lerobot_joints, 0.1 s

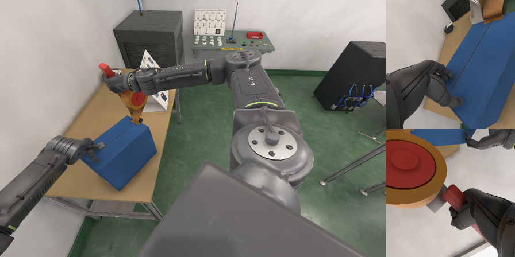R joints 81 67 -93 101 2 -21 -24, 662 -336 454, 93 -37 3, 35 84 -41, 0, tips 1 41 93, 17 31 74, 5 28 66, -7 23 67, -17 29 73. L joints 69 0 -89 59 44 -51 48, 609 -105 242, 1 -1 -100, -91 41 -1, 53, tips 13 -7 105, 18 -71 105, 4 -74 105, -10 -74 102, -24 -75 92. Torso joints 865. Base. Head -55 50. Camera 96 -65 791, 37 -53 -77, -82 -57 0
{"right_j1.pos": 80.7, "right_j2.pos": 67.3, "right_j3.pos": -93.2, "right_j4.pos": 100.7, "right_j5.pos": 2.0, "right_j6.pos": -21.3, "right_j7.pos": -24.2, "right_grip.pos": 0, "right_thumb_x.pos": 1.0, "right_thumb_y.pos": 41.3, "right_thumb_z.pos": 92.8, "right_index_x.pos": 16.7, "right_index_y.pos": 31.4, "right_index_z.pos": 74.4, "right_middle_x.pos": 4.9, "right_middle_y.pos": 28.5, "right_middle_z.pos": 66.1, "right_ring_x.pos": -7.1, "right_ring_y.pos": 22.9, "right_ring_z.pos": 66.8, "right_little_x.pos": -16.7, "right_little_y.pos": 28.6, "right_little_z.pos": 73.3, "left_j1.pos": 69.2, "left_j2.pos": 0.2, "left_j3.pos": -89.1, "left_j4.pos": 59.0, "left_j5.pos": 44.4, "left_j6.pos": -51.3, "left_j7.pos": 47.9, "left_grip.pos": 66, "left_thumb_x.pos": 12.5, "left_thumb_y.pos": -6.6, "left_thumb_z.pos": 104.6, "left_index_x.pos": 17.7, "left_index_y.pos": -70.8, "left_index_z.pos": 105.0, "left_middle_x.pos": 3.5, "left_middle_y.pos": -74.0, "left_middle_z.pos": 104.8, "left_ring_x.pos": -10.2, "left_ring_y.pos": -73.6, "left_ring_z.pos": 102.2, "left_little_x.pos": -23.6, "left_little_y.pos": -75.5, "left_little_z.pos": 91.6, "t1.pos": 865.4, "forward.pos": 0.0, "left.pos": 0.0, "turn_left.pos": 0.0, "pan.pos": -55.2, "tilt.pos": 49.9}

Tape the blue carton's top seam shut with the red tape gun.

{"right_j1.pos": 81.8, "right_j2.pos": 65.1, "right_j3.pos": -94.8, "right_j4.pos": 102.3, "right_j5.pos": 2.7, "right_j6.pos": -26.2, "right_j7.pos": -26.9, "right_grip.pos": 0, "right_thumb_x.pos": 7.1, "right_thumb_y.pos": 65.2, "right_thumb_z.pos": 78.6, "right_index_x.pos": 15.3, "right_index_y.pos": 25.4, "right_index_z.pos": 67.6, "right_middle_x.pos": 4.4, "right_middle_y.pos": 24.9, "right_middle_z.pos": 63.2, "right_ring_x.pos": -6.2, "right_ring_y.pos": 21.2, "right_ring_z.pos": 63.4, "right_little_x.pos": -13.0, "right_little_y.pos": 24.3, "right_little_z.pos": 66.8, "left_j1.pos": 69.0, "left_j2.pos": -0.4, "left_j3.pos": -89.3, "left_j4.pos": 57.5, "left_j5.pos": 45.0, "left_j6.pos": -51.1, "left_j7.pos": 47.0, "left_grip.pos": 68, "left_thumb_x.pos": 12.9, "left_thumb_y.pos": -5.5, "left_thumb_z.pos": 104.6, "left_index_x.pos": 17.6, "left_index_y.pos": -72.8, "left_index_z.pos": 105.2, "left_middle_x.pos": 3.5, "left_middle_y.pos": -72.8, "left_middle_z.pos": 105.1, "left_ring_x.pos": -10.1, "left_ring_y.pos": -73.8, "left_ring_z.pos": 102.2, "left_little_x.pos": -23.5, "left_little_y.pos": -75.5, "left_little_z.pos": 91.8, "t1.pos": 864.9, "forward.pos": 0.3, "left.pos": 0.0, "turn_left.pos": 0.0, "pan.pos": -55.2, "tilt.pos": 49.9}
